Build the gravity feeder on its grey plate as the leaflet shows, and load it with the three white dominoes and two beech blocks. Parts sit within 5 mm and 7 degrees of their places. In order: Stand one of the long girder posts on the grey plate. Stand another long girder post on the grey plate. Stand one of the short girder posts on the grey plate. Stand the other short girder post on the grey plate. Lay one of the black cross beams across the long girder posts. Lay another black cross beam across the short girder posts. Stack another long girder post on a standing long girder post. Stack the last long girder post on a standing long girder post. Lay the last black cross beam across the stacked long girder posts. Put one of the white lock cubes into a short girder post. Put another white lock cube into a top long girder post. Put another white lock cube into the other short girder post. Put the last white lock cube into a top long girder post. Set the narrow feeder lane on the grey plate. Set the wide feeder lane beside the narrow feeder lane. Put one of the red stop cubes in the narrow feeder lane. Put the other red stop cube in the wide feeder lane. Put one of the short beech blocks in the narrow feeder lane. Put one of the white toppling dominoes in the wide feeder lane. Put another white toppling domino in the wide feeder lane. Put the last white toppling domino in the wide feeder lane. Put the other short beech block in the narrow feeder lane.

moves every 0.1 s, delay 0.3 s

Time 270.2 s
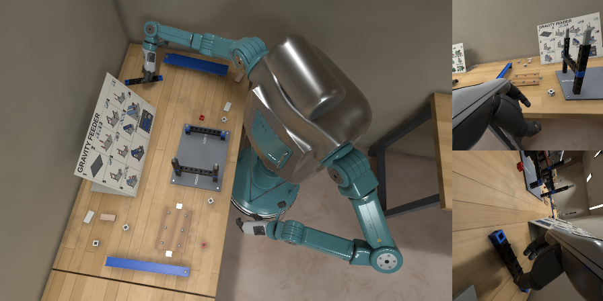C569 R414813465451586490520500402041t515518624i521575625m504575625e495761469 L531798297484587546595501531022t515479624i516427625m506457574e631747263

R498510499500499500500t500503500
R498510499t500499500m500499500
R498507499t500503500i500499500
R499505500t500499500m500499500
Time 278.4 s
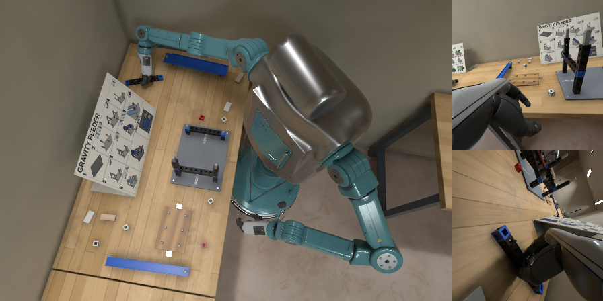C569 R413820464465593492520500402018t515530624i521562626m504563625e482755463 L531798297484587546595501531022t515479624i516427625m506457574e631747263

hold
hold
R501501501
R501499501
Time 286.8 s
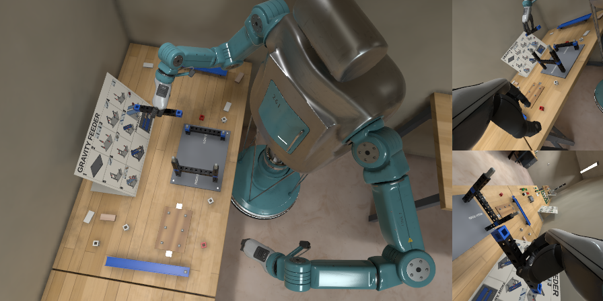C569 R445756389467594504484499401016t516531625i521562625m504563625e512747445 L530756264499600500588500452022t515479624i516427625m506457574e621703255

R498500485500496500500t500509497i499495499m501497498 B500502482
R498500484499496500500 B500502481
R497500483499496500500 B500503479
R498499482500495500500 B500503479
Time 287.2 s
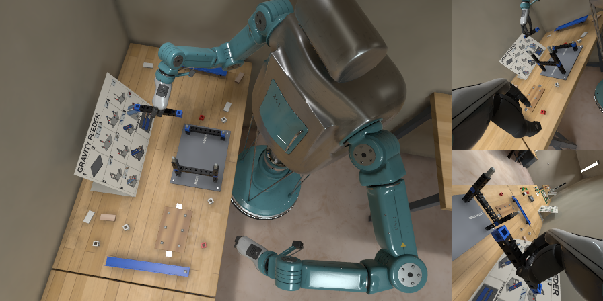C569 R446756389468594505483499401016t516531625i521562625m504563625e513746444 L525756266500600500585500447022t515479624i516427625m506457574e615703252

R498499482500495500500 L501500500 B500503478
R498500482500496500500 B500503478
R498500481500496500500e493499486 B500504477
R498500481500495500500 B500504477
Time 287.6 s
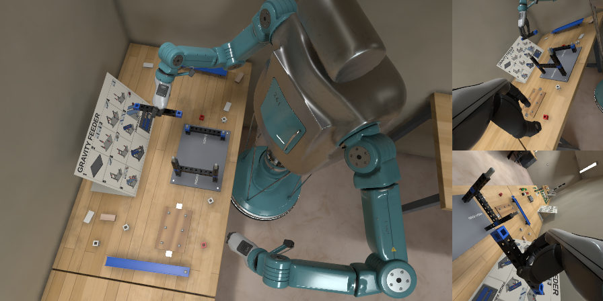C569 R446756389468594504484499401016t515532624i521562626m505563625e514746444 L519756269500600500582500442022t515479624i516427625m506457574e608703249

R498500480500495500500 B500503476
R497500480500495500500 B500503476
R497500480500495500500 B499503476
R497500479500495500500 B499503476
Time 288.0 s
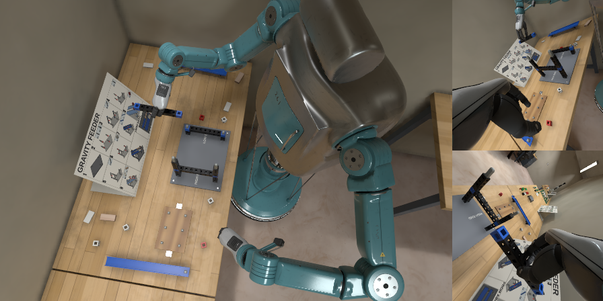C569 R446756389468595505483499401016t515532624i521562626m505563625e516745442 L512756272500600500577500437022t515479624i516427625m506457574e599703245

R498499479500495501500 B500504475
R497499480499494501500 B500504475
R497500480499494500500 B500503476
R498500480500495500500 B500503476
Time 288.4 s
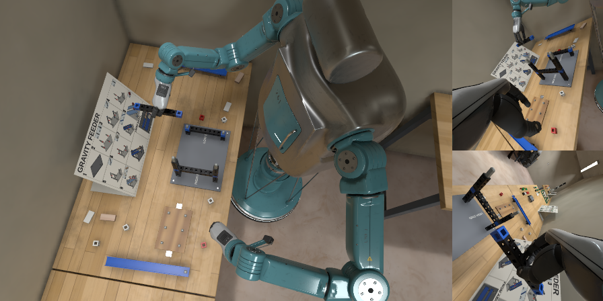C569 R446756390468595505483499401016t515532624i521562626m505563625e517743441 L505756276500600500572500431022t515479624i516427625m506457574e590703243

R498500480500495500500 B500504476
R497500480500495500500 B500504476
R497499480500495500500 B500503476
R497500481500495500500 B500503477
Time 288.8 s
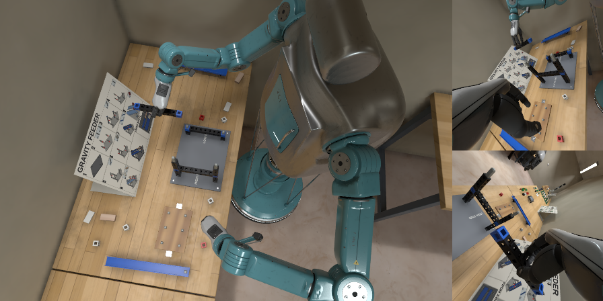C569 R446756390467594504483499401016t515532624i521562626m505563625e519742440 L498756280500600500567500426022t515479624i516427625m506457574e581703241

R498500482500496500500e494497486 B499503477
R498500482500496500500 B499503478
R498499482500495500500 B500503478
R498500483500495500500 B500503479
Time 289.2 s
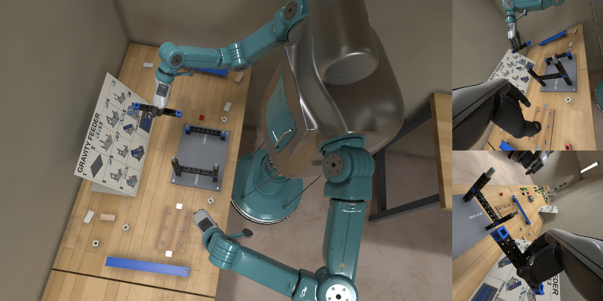C569 R445756390467594505484499401016t515532624i521562626m505563625e520740438 L492756285500600500561500421022t515479624i516427625m506457574e571703240

R497500483499496500500 B500503480
R498500484499496500500 B500503481
R499500485500496500500 B500503482
R498500485500497501500t500508498i500493498 B500502483
